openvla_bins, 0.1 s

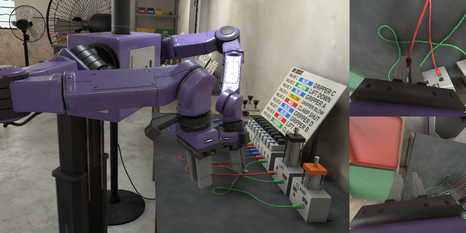R 56 130 694, 13 92 38, -44 -29 85, 23. L 211 164 1067, 17 98 12, 62 -20 75, 11. Base. Camera 541, 5 -95 -30

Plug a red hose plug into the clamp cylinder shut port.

128 128 128 128 128 128 63 129 128 126 128 126 127 0 128 128 128
